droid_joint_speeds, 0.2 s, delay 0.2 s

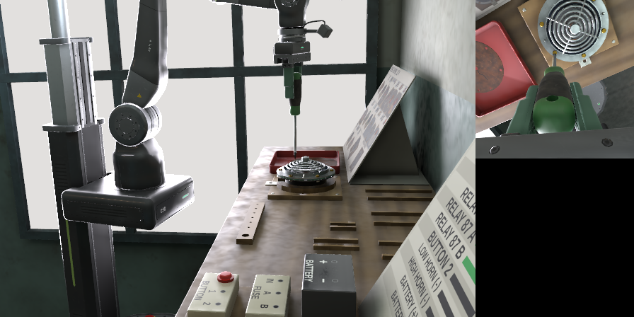R joints -8 21 78 0 81 16, 523 -3 231, 0 0 -100, -15 -99 0, 31. Torso joints 424. Base. Camera 893 -1253 378, -38 90 -23, 93 38 -4

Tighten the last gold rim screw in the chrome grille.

[0.02, 0.01, -0.02, 0.00, 0.01, -2.10, 0.80, 0.000, 0.000, 0.000, 0.00]
